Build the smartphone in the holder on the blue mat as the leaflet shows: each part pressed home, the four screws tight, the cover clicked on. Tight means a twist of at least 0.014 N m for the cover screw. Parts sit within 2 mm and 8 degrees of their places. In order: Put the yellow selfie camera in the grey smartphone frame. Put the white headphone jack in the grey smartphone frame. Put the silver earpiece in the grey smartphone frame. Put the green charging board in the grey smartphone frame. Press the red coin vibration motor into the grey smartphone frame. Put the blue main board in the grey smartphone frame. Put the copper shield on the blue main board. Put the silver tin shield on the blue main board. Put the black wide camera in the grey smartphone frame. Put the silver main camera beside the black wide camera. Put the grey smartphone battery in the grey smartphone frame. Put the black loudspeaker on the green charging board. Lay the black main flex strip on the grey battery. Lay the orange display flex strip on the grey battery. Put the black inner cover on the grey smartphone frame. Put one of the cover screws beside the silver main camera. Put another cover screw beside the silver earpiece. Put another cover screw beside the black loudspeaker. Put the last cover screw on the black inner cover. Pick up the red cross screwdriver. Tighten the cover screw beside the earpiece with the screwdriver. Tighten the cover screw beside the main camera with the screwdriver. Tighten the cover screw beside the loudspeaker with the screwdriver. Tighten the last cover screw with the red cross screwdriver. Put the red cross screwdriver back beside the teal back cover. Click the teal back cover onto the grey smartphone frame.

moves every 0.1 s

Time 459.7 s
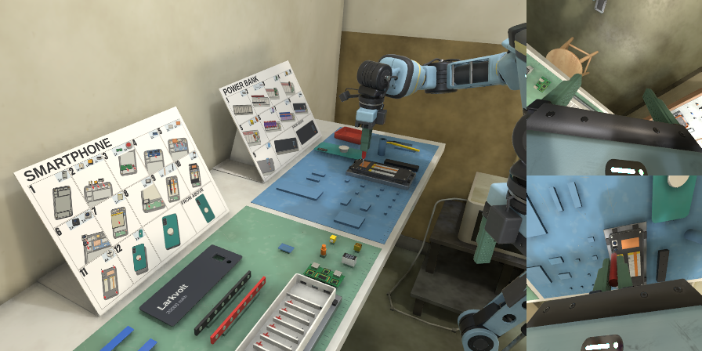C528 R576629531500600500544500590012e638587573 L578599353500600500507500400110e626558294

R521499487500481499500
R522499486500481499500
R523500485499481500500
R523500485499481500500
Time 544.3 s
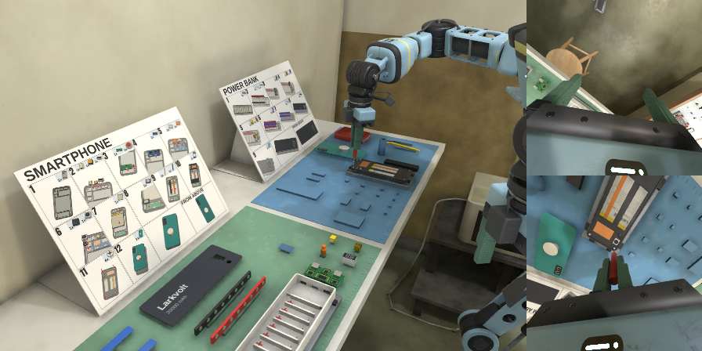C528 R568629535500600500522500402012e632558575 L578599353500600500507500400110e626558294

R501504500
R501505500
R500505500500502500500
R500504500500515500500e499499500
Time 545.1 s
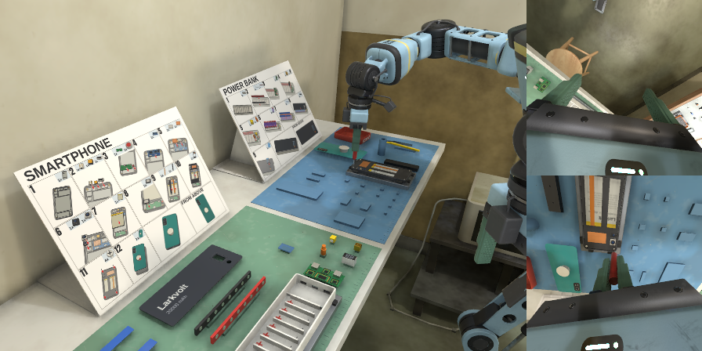C528 R568630535500600500473500404012e631558575 L578599353500600500507500400110e626558294

R501504501500538500500e501499500
R501504500500537500500
R501504500500538500500
R501504501500538499500
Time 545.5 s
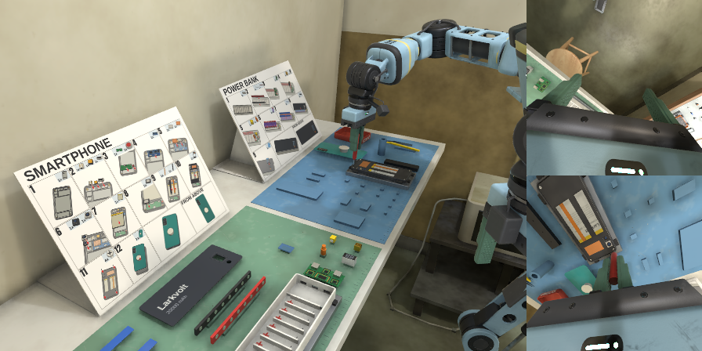C528 R568630535499600500426499433012e632558576 L578599353500600500507500400110e626558294

R501503501500538499500
R501503501500537499500e500499500
R501504500500537500500
R501504500500537500500
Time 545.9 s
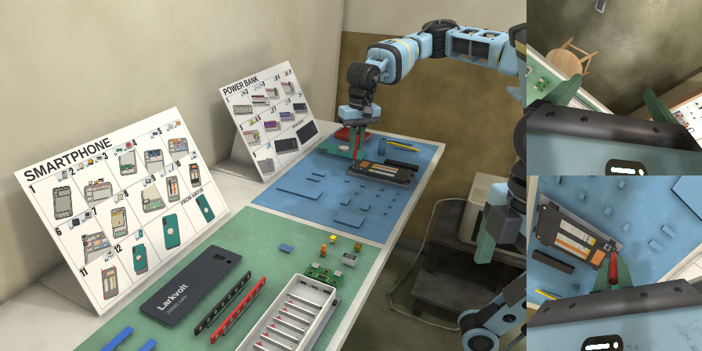C528 R568630535500600500402500482012e632558576 L578599353500600500507500400110e626558294

R501504500500538500500
R501504501500537499500
R501504501500537499500e499499500
R501504501500538500500
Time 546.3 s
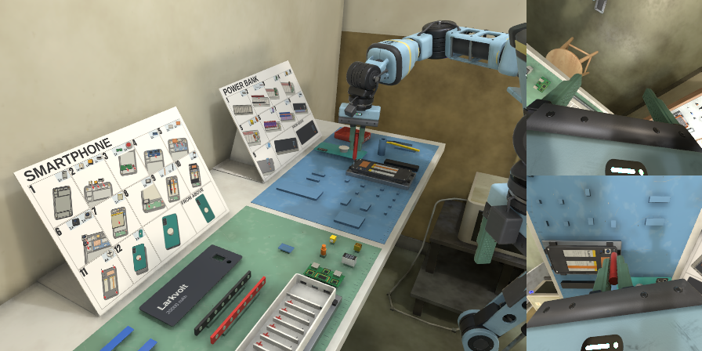C528 R568630535500600500407500537012e632558576 L578599353500600500507500400110e626558294

R501504501500538500500
R501504501500538499500
R501504501500535499500
R501504501500522499500
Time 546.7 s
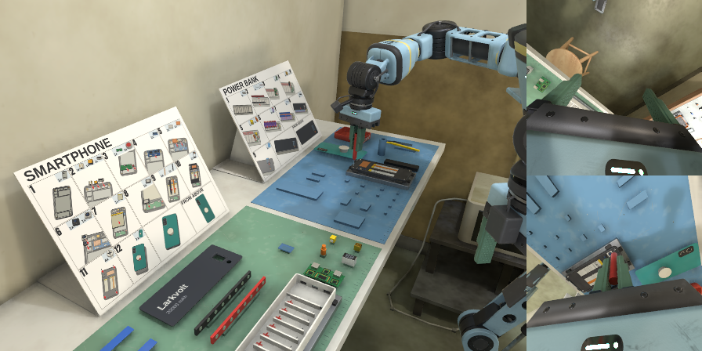C528 R569630535500600500440500580012e632559576 L578599353500600500507500400110e626558294

hold
hold
hold
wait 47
R501504501501500500500
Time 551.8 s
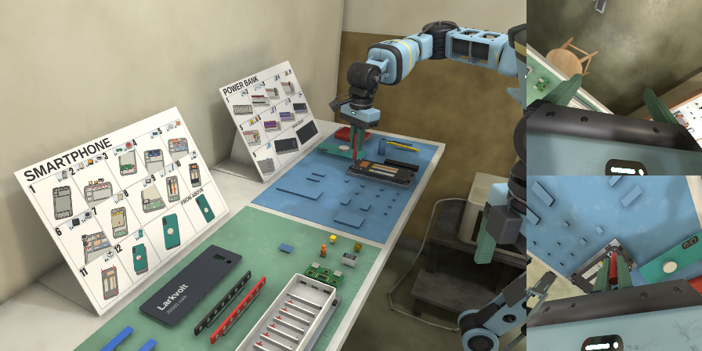C528 R569630535500600500445500584012e632559576 L578599353500600500507500400110e626558294

hold
hold
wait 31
R500502501
R500499501
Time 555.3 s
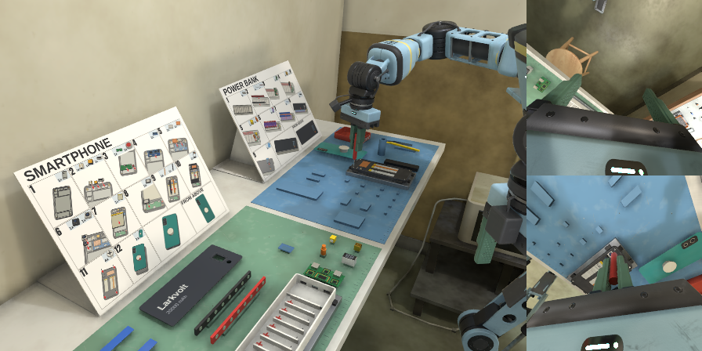C528 R569630535500600500445500584012e632559576 L578599353500600500507500400110e626558294

R500494501
R500488500
R501484500
R502482502e504491501
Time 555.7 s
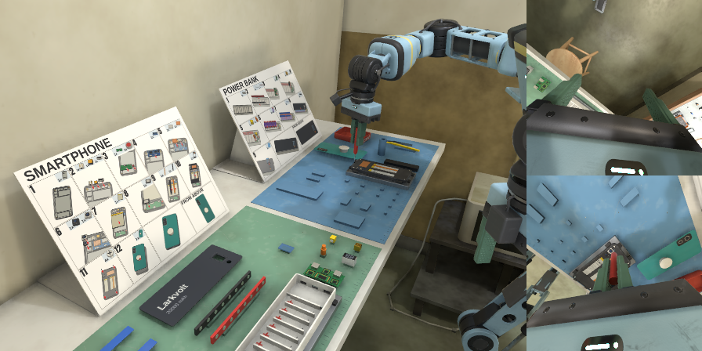C528 R569625535500600500445500584012e633558576 L578599353500600500507500400110e626558294

R506485507500497499500
R511490513500494499500
R514495517500493500500
R514496518500493500500
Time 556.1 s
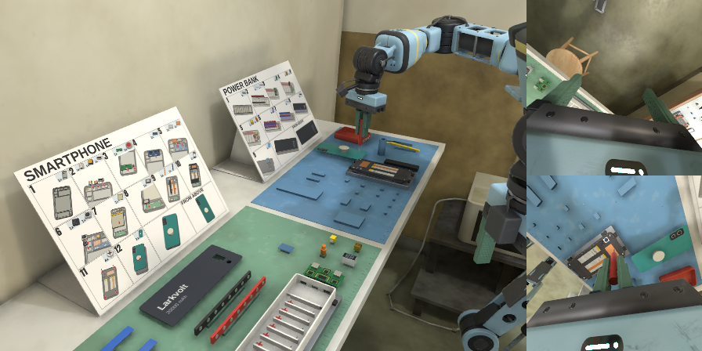C528 R574621541500600500439500579012e639556578 L578599353500600500507500400110e626558294

R515497518500493500500
R515497517500493500500
R515497517500493500500
R515497517500493499500
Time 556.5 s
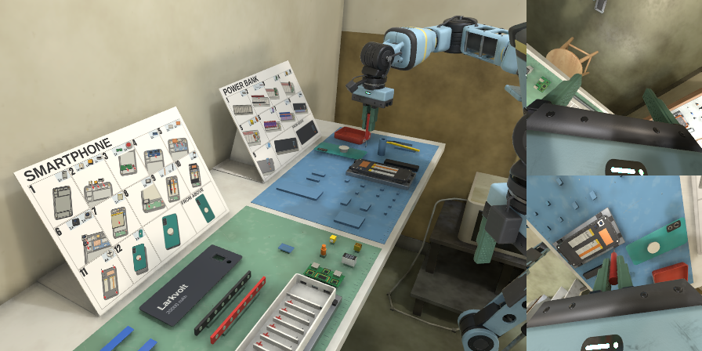C528 R580619549500600500430500572012e649556581 L578599353500600500507500400110e626558294

R515497519500493499500
R515496519500493500500
R515496518500493500500
R515497518500493500500
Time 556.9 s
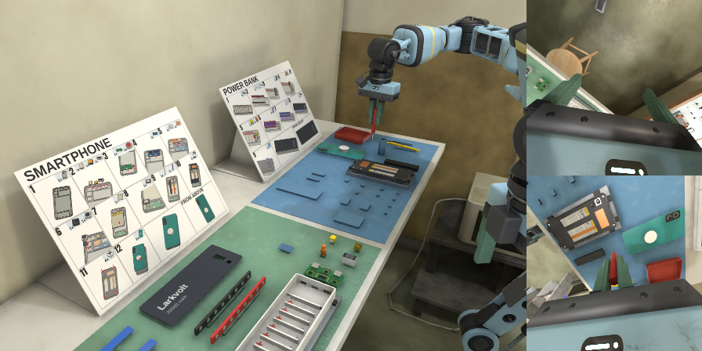C528 R587617557500600500423500564012e658557583 L578599353500600500507500400110e626558294

R515497518500493500500
R515497517500493500500
R515496517500493499500
R515496518500493499500
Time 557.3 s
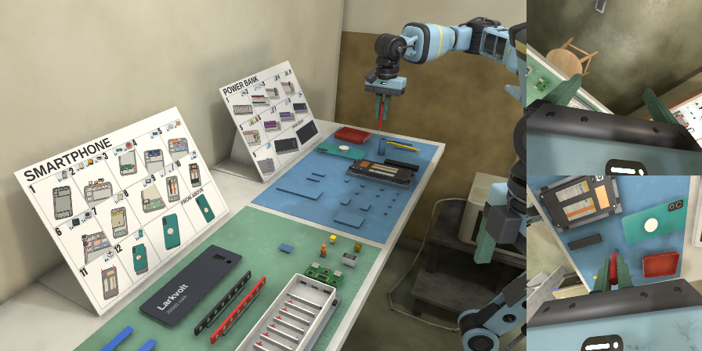C528 R594616564501600500417500555012e667558583 L578599353500600500507500400110e626558294

R515498518500495500500
R515500518500497500500
R511508513
R506516506
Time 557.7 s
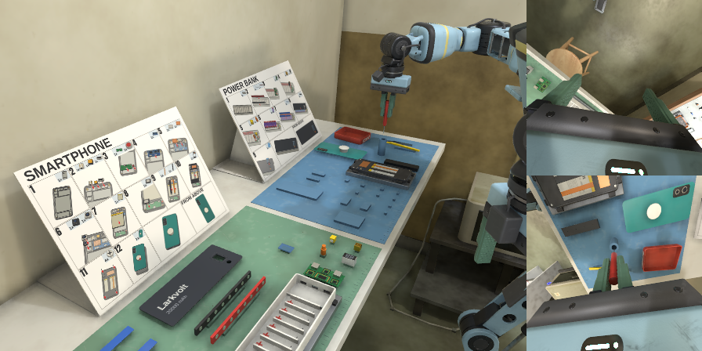C528 R599618571501600500414501552012e675559583 L578599353500600500507500400110e626558294

R502521502
R500521501
R500518500
R501514500
